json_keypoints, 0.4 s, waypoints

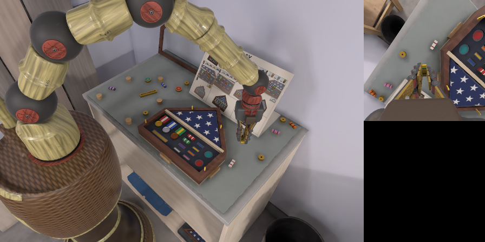R 551 -424 106, 2 -1 -100, -62 78 -2, 11. Base. Camera -90 -664 909, 51 44 -74, 65 -76 0
{"arm": {"points": [548.8, -422.8, 226.0, 560.8, -436.7, 106.4, 541.1, -412.1, 105.7]}, "base": [0.0, 0.0, 0.000]}

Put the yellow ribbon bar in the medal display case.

{"arm": {"points": [454.8, -337.6, 230.8, 468.6, -342.6, 110.9, 442.9, -332.7, 110.7]}, "base": [0.5, -0.2, 0.000]}
